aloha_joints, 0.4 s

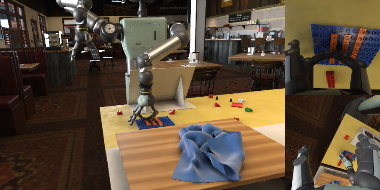R joints 26 130 -9 143 -70 38 17, 279 -403 349, 0 0 -100, -49 87 0, 126, tips 0 -75 145, 23 74 147, 0 74 147, -23 74 147. L joints 82 -13 -112 57 -69 4 71, 526 -105 23, 0 0 -100, 2 100 0, 0, tips 0 9 129, 23 -89 140, 0 -4 130, -23 -89 139. Torso joints 734. Base. Camera 1552 -350 450, -94 21 -26, 22 97 -3
[1.438, -0.223, -1.953, 0.990, -1.203, 0.075, 1.236, 0.00, 0.000, 0.009, 0.129, 0.023, -0.089, 0.140, 0.000, -0.004, 0.130, -0.023, -0.089, 0.139, 0.456, 2.276, -0.162, 2.493, -1.225, 0.657, 0.300, 1.00, 0.000, -0.075, 0.145, 0.023, 0.074, 0.147, 0.000, 0.074, 0.147, -0.023, 0.074, 0.147, 0.734, 0.000, 0.000, 0.000]

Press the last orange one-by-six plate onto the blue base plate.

[1.413, -0.239, -1.971, 0.948, -1.187, 0.076, 1.216, 0.00, 0.000, 0.005, 0.127, 0.023, -0.086, 0.141, 0.000, 0.003, 0.126, -0.023, -0.079, 0.145, 0.450, 2.275, -0.161, 2.489, -1.224, 0.655, 0.299, 1.00, 0.000, -0.075, 0.145, 0.023, 0.074, 0.147, 0.000, 0.074, 0.147, -0.023, 0.074, 0.147, 0.734, 0.000, 0.000, 0.000]
